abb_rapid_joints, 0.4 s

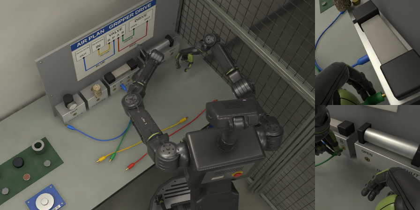R joints 67 4 -32 39 68 -85 -9, 597 -20 114, -50 32 -81, 73 65 -20, 30, tips 15 25 124, 24 70 125, 6 70 125, -10 40 66, -21 39 59. L joints 75 18 -78 56 56 -106 157, 598 209 57, 24 -12 -96, 46 -86 22, 9, tips 15 -34 124, 24 -58 125, 7 -58 124, -10 -43 56, -22 -42 51. Torso joints 466. Base. Camera -493 487 1856, 45 -17 -88, -23 -97 6
T_ROB_R: MoveAbsJ [66.6,3.9,-31.5,38.5,68.3,-84.9,-9.5], vmax, fine, tool0;
T_ROB_R: g_MoveTo 30.1;
T_ROB_R: Set_thumb [15.0,24.5,124.0];
T_ROB_R: Set_index [23.8,69.6,125.0];
T_ROB_R: Set_middle [5.9,69.5,124.9];
T_ROB_R: Set_ring [-9.8,40.2,66.4];
T_ROB_R: Set_little [-20.8,39.3,59.4];
T_ROB_L: MoveAbsJ [74.6,17.5,-78.4,56.1,56.5,-106.3,157.4], vmax, fine, tool0;
T_ROB_L: g_MoveTo 9.3;
T_ROB_L: Set_thumb [14.6,-33.6,123.7];
T_ROB_L: Set_index [24.0,-58.3,125.0];
T_ROB_L: Set_middle [6.8,-57.6,124.3];
T_ROB_L: Set_ring [-10.1,-43.3,56.0];
T_ROB_L: Set_little [-21.6,-41.5,51.2];
Set_torso [466.0];
Set_base [0.0,0.0,0.0];

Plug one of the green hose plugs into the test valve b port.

T_ROB_R: MoveAbsJ [66.8,3.8,-31.5,38.0,68.3,-84.8,-9.7], vmax, fine, tool0;
T_ROB_R: g_MoveTo 30.3;
T_ROB_R: Set_thumb [15.1,24.2,124.0];
T_ROB_R: Set_index [23.8,69.7,125.0];
T_ROB_R: Set_middle [5.9,69.6,125.0];
T_ROB_R: Set_ring [-9.8,40.5,65.7];
T_ROB_R: Set_little [-20.5,39.3,59.3];
T_ROB_L: MoveAbsJ [74.9,16.7,-78.5,53.2,56.1,-105.2,155.8], vmax, fine, tool0;
T_ROB_L: g_MoveTo 0.0;
T_ROB_L: Set_thumb [17.9,-60.7,112.5];
T_ROB_L: Set_index [21.2,-44.2,119.2];
T_ROB_L: Set_middle [5.4,-43.1,116.5];
T_ROB_L: Set_ring [-10.2,-43.4,55.7];
T_ROB_L: Set_little [-21.1,-41.5,51.5];
Set_base [0.0,0.1,0.0];
